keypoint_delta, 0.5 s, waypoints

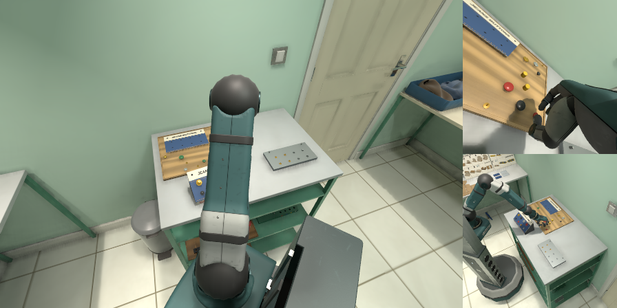R 36 698 692, 9 100 0, -1 0 100, 4, tips 18 33 106, 18 61 108, 7 43 74. Base. Head -60 46. Camera 748, 0 72 70, 100 0 0

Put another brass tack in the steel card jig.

R331516448484502495472502503t500500500i500500500m500500500 B500500500
